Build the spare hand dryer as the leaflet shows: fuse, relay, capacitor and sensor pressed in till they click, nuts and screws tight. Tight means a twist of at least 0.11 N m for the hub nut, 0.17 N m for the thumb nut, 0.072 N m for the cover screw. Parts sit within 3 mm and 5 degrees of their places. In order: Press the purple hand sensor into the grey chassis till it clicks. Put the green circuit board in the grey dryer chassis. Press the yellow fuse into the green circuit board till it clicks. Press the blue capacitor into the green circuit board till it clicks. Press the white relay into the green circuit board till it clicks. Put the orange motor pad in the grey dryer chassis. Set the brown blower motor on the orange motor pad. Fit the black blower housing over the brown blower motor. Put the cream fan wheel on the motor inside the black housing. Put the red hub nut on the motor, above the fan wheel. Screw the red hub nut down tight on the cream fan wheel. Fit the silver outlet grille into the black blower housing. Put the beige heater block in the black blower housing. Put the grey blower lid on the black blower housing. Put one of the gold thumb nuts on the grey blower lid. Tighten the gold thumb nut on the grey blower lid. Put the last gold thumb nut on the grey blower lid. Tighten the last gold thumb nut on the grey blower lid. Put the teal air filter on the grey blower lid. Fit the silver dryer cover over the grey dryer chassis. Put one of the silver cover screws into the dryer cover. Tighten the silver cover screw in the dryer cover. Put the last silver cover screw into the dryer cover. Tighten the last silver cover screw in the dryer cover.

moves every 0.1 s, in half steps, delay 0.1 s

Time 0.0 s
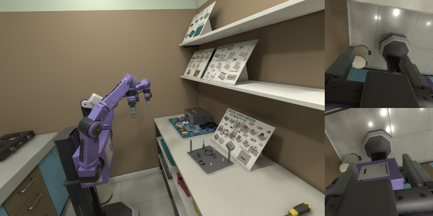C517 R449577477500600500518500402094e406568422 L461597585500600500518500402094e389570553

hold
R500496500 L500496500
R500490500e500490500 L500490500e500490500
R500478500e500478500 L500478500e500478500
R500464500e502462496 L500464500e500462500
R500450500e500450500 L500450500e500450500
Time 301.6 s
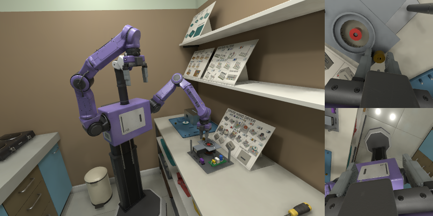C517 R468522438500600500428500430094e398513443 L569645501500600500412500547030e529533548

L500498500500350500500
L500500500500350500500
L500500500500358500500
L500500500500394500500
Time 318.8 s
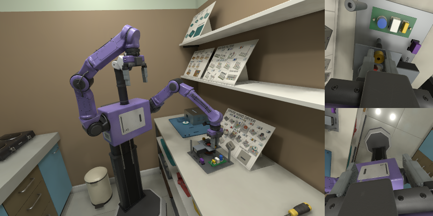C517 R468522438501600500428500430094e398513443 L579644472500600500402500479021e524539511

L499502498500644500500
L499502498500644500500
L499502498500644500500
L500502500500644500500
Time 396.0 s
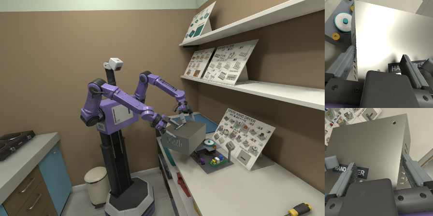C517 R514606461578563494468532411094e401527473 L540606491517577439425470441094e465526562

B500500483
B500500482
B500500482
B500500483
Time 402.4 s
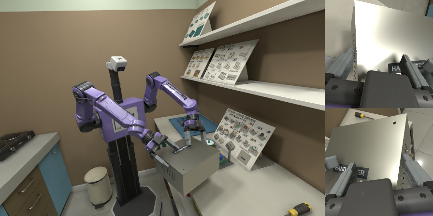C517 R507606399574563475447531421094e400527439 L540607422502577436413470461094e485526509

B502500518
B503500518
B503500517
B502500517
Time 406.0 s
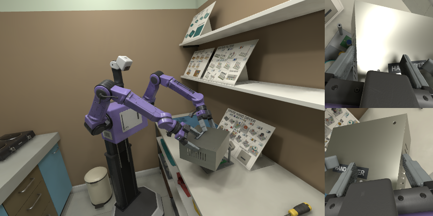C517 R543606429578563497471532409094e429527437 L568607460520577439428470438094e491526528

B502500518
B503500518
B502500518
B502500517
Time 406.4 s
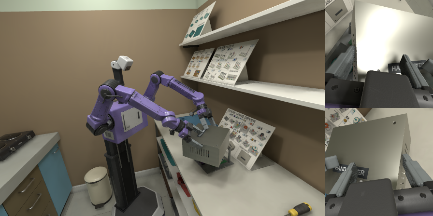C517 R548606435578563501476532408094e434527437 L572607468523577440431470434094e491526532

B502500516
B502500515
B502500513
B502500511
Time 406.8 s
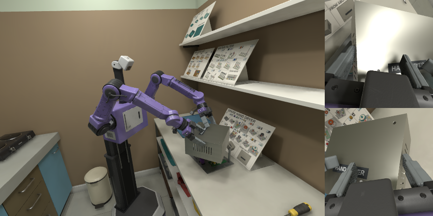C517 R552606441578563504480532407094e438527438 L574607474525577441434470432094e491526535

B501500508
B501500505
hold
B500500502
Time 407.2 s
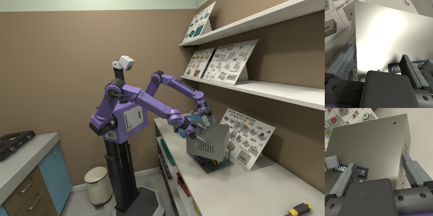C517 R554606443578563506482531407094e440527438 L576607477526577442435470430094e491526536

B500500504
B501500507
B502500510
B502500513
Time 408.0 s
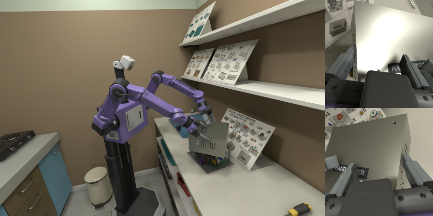C517 R560606451577563511487532406094e446527439 L579607486530577444439470427094e491526540

B502500518
B502500517
B502500515
B502500513
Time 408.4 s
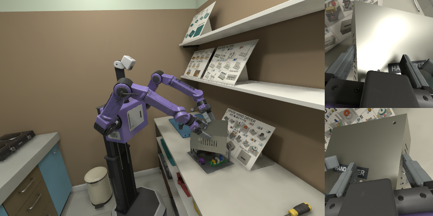C517 R564606458577563514492531405094e451527441 L581607494532577445443470424094e491526543

B502500511
B501500508
B501500505
hold
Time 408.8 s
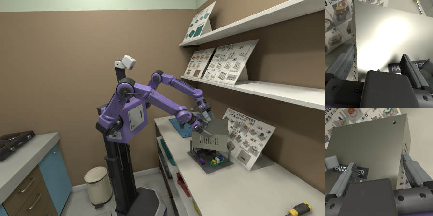C517 R566606461576563516494531405094e453527441 L582607498534577446445470422094e491526545

hold
hold
Le508498514
Le518494542
Le528492569
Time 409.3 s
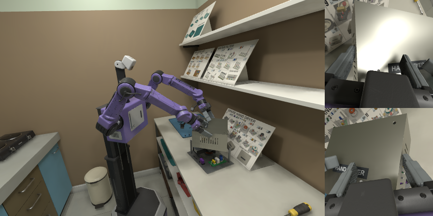C517 R566606461576563516494532405094e453527441 L582607498534577446445470422094e491526546

Le536496587
Le540500592
Le540506592
Le539512588
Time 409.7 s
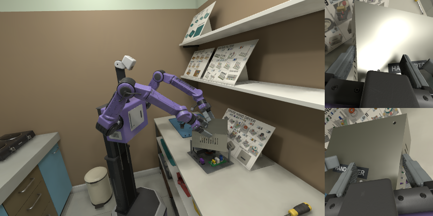C517 R566606461576563516494531405094e453526441 L582607498534577446445470422094e496525558

Le538518584
Le537524579
Le537528575
Le537532572
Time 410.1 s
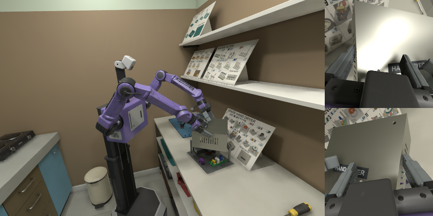C517 R566606461576563516494531405094e453527441 L582607497534577446445470422094e501527569

Le536534570
Le536538567
Le535544566
Le537550565
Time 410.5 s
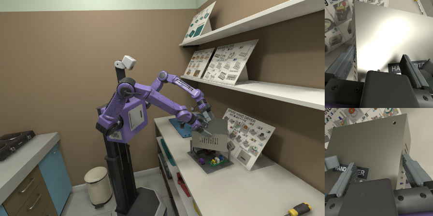C517 R566606461576563516494531405094e453526442 L582607497534577446445470422094e505531578

Le536554563
Le537560562
L491494487e539568561
Le539576561
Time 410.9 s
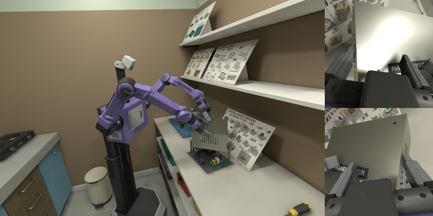C517 R565606461576563516494531405094e453526442 L582607497534577446445470422094e510539586

Le538584556
R506494515505488496500 L489494488494500502500e530572545
R510496510505480496500 L482494488494490502500e512536526
R514496505505470496500 L473494487493480500500e495494506
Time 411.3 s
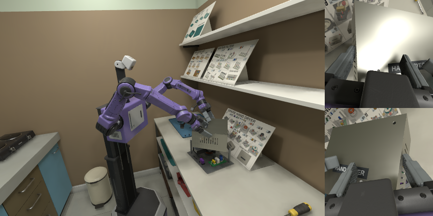C517 R566606461576563517495531405094e453527440 L582607498534577447445470422094e514548593

R514498499505462496500 L466494483494472499500e480464490
R515496497505458496500 L460494479494470499500e472446475
R515496497505458496500 L459496478496468501500e469440463
R516496501505458496500 L460496479494468502500
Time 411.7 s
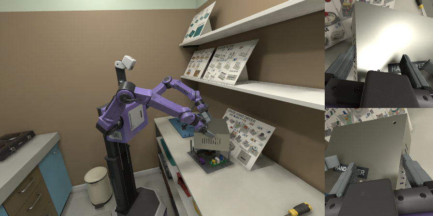C517 R568606459572563529510531406094e455534426 L579607497543577453459470414094e510541591

R517498503506458498500 L462496481494468502500
R516498505506456498500 L462496481494468499500
R516498505506456498500 L462494478494468499500
R515498507505456496500 L462494475494468499500
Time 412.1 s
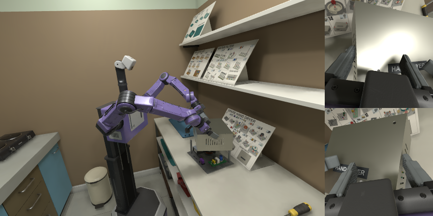C517 R571607457565563542528532409094e458544417 L574607497552577462476470408094e504530582

R513496508508458497500 L464494474494468499500e458458432
R513498511506458498500 L465496476494468499500e461464432
R514498512506458498500 L468496476494468499500
R512498513506458498500 L470496475494468499500
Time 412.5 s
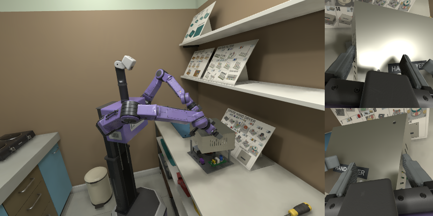C517 R573607455556563554546532417094e462554415 L569607495558577473495470405094e497524571

R511498515506460498500 L472496475496472498500
R506498515506468498500 L478494476496478498500
R502498516506478498500 L486494481
hold
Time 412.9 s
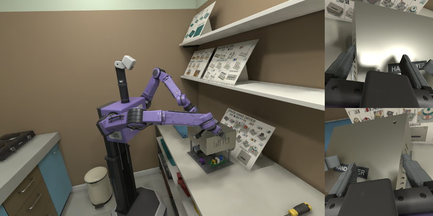C517 R576607454546562563559532426094e468561417 L565608493562576483510470405094e492521562

hold
hold
hold
hold
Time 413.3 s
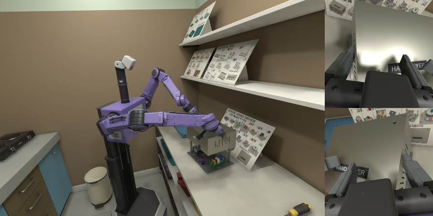C517 R576607454545562564561532427094e468562417 L564608493562577484512470405094e491521561

R494512519507492503500 L499506488496502501500
R495528524505492504500 L499522491497500502500
R495554524 L497548492e510512473
R495572524505492504500 L499568491e511516460
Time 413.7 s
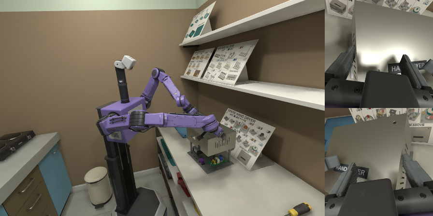C517 R576610455543562565561533428094e469564418 L564611493561577485514471405094e492522560

R494586519 L500582490e511520447
R494592519 L499588488e510524439
R493592517 L499588488e510528436
R492588520 L499584488e510530439
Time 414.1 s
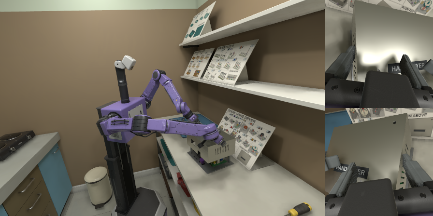C517 R576624455542562566562533429094e471571418 L564625493561578486514471405094e494525551

R492574520 L500570490e510528449
R492556520 L500552490
R492534520 L502530489
R493516517 L501512487
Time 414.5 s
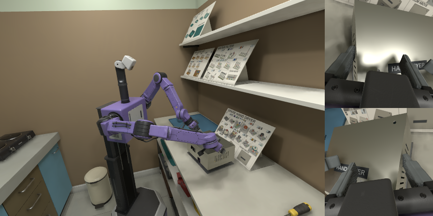C517 R576635455542562566562533429094e472577418 L563635493561578485514471405094e495529544

hold
hold
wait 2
R494502522 L504498492
R492506523 L504502495
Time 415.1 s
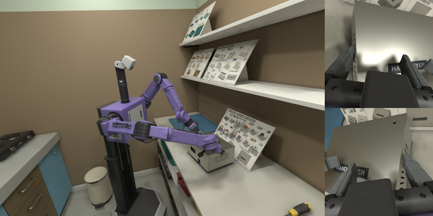C517 R576636455542563566562533429094e472577418 L563636493561578485514471405094e495529543

R493510525506496501500 L504506495
R492512523 L504508495
R494512522 L504508492
R492512520 L503508490
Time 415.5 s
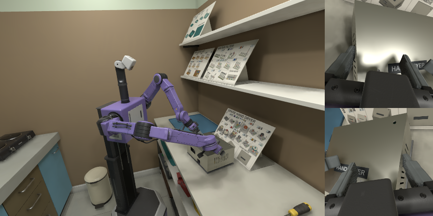C517 R576637456542562566561533429094e472578418 L563638494561578485514471405094e496530543

hold
R493502517503496500500
L502496489494504499500
hold
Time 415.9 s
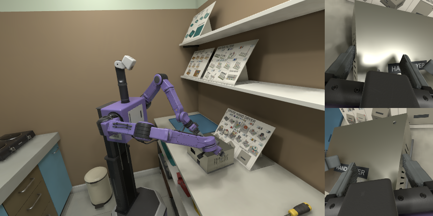C517 R576639456543562565561533428094e472579418 L563639494561578485514471405094e496531542

R493500517
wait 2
R493496517 L501494487
R493494517 L501490487
R492496516 L501494487
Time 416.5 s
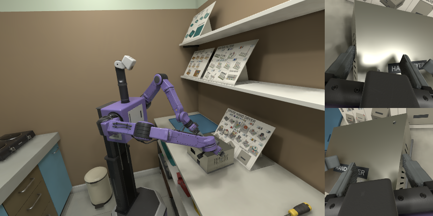C517 R576639456543563565561533428094e472578418 L563639494561578485514471405094e496531543

R492498516 L501496487
R493500517
hold
hold
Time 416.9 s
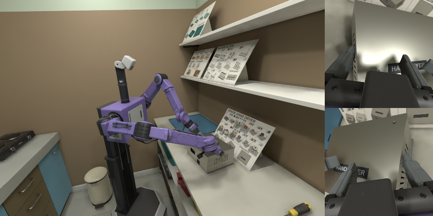C517 R576639456543563565561533428094e472578418 L563639494561578485514471405094e496531543

hold
R495500514 L503498490497502500500
R496500508503498500500 L501500494
R498500504 L500500500500500500500
R500500500500500500500 L499500506
R501500492 L497498512
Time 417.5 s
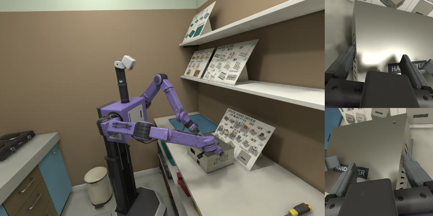C517 R576639456543563565561533428094e472578418 L563639494561578485514471405093e496531542

R504496485 L496490518
R506480481 L494474519
R505464484 L495462514
R505456486 L496458508
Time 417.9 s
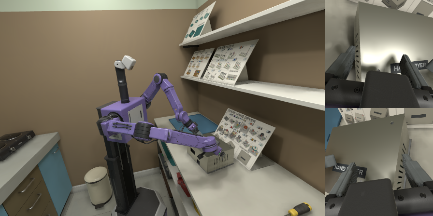C517 R576638454543563565561533428094e472578419 L562637496561578485514471405093e495528545

R501458492 L498464504
R501470494 L498476501
hold
L500496500
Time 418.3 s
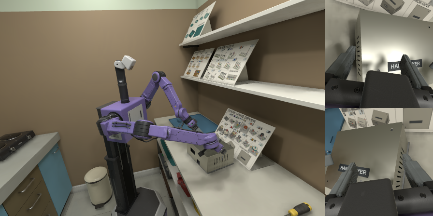C517 R577632452543563565561533428094e472576418 L562632497561578485514471405093e493526547

hold
hold
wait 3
R500500503
hold
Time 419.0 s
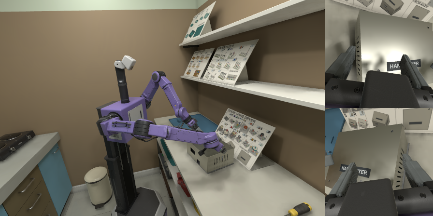C517 R577631452543563565561533428094e472576418 L562632497561578485514471405093e492526547

hold
hold
hold
R500512500 L500518497498502497500
R498522501502498499500 L500536493495504496500
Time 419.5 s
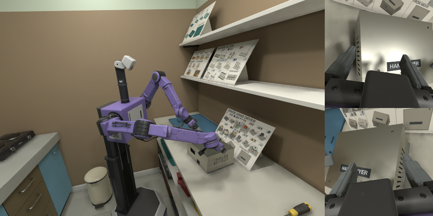C517 R577631452543563565561533428094e472576418 L562632497561578485514470405093e492526547

R498534504 L501546487495504496500
R496536505 L503540480
R497532510502498499500 L506524481
R494524512 L505512484
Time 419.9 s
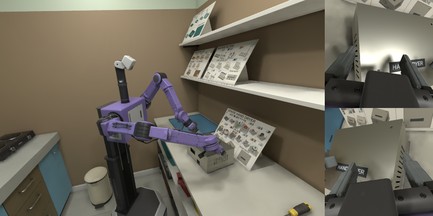C517 R577637453543562566562533429094e472579419 L563639494562576482512468406093e495530543

R493514515 L503504488
R495506514 L502500489
hold
L503500490
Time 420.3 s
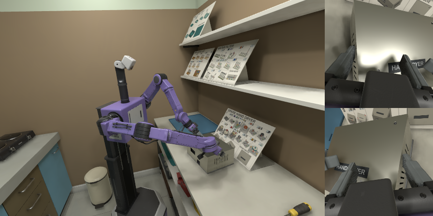C517 R576638455543562566562533429094e472579418 L563639493562576482512469406094e495531542

R500502503
L503500493497502500500
hold
hold
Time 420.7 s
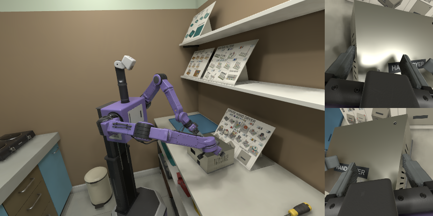C517 R576638455543562566562533429094e472579418 L563639493562576483512469406094e495531541

L503500493
hold
R498502501 L504500492
hold
R500502500
hold
L504500492
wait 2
L505500494
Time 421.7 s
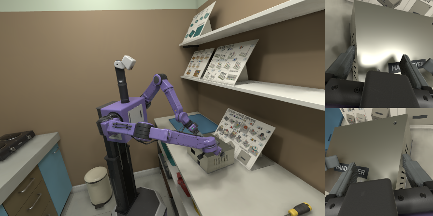C517 R576638455543562566562533429094e472579418 L563639493562576482512469406094e495531541

hold
L507498493
hold
hold
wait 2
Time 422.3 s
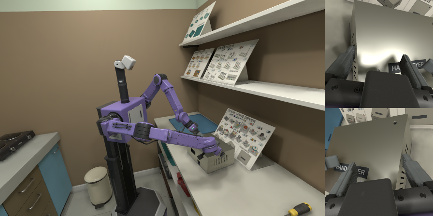C517 R576638454543562566562533429094e472579418 L563639493562577482512469406094e495531541

R500500507 L505498496
R499500508 L503498498
hold
hold
hold
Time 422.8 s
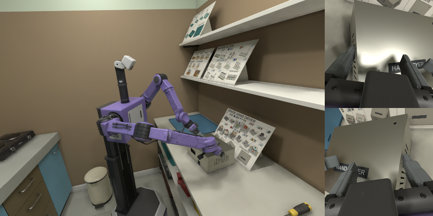C517 R576638454543562566562533428094e472579418 L563639493562576482512468406094e496531541

R499500508
L503500500
R498500511
hold
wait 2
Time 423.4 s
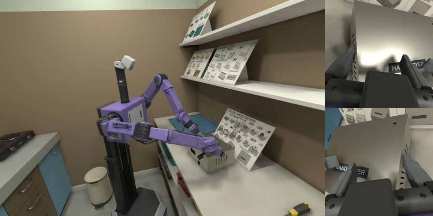C517 R576638455543562565562532428094e472579418 L564639493562576482512468406094e496531542

L502498499
hold
R497500507 L500498500
L500498503
R500500503 L497498507
R500498497 L497496510
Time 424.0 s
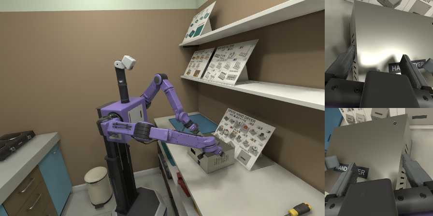C517 R576638455543562566562533429094e472579418 L564639493562576482512468406094e496531542

R503494490 L495492514
R505482486 L495480514
R504460485 L497460512
R503450488 L496450508
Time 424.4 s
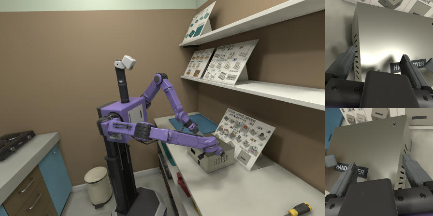C517 R577637454542562566562533429094e473579419 L563638495562576481511468406093e495529545

R501456492 L496458505
hold
hold
hold
